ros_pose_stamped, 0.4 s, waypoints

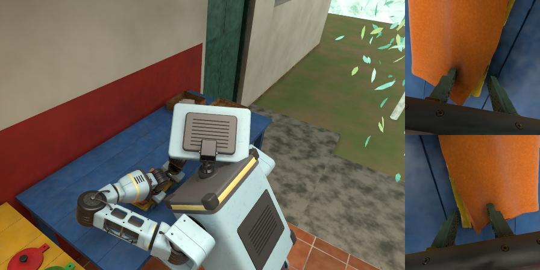R 438 -88 26, 35 3 -94, 93 8 35, 49. L 429 66 26, 36 4 -93, -93 -9 -36, 54. Base. Camera -269 689 1090, 44 -68 -59, -82 -57 5
right_pose: {position: {x: 0.4384, y: -0.0883, z: 0.0259}, orientation: {x: 0.664, y: 0.726, z: 0.131, w: 0.122}}
right_gripper: {position: 0.0487}
left_pose: {position: {x: 0.4288, y: 0.0663, z: 0.0258}, orientation: {x: -0.726, y: 0.662, z: -0.124, w: 0.138}}
left_gripper: {position: 0.0543}
base: {forward: 0.0000, left: 0.0000, turn_left: 0.000}

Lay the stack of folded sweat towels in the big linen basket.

right_pose: {position: {x: 0.4509, y: -0.0870, z: 0.0222}, orientation: {x: 0.651, y: 0.716, z: 0.187, w: 0.172}}
right_gripper: {position: 0.0228}
left_pose: {position: {x: 0.4410, y: 0.0671, z: 0.0213}, orientation: {x: -0.714, y: 0.652, z: -0.172, w: 0.191}}
left_gripper: {position: 0.0234}
base: {forward: 0.0000, left: 0.0003, turn_left: 0.000}
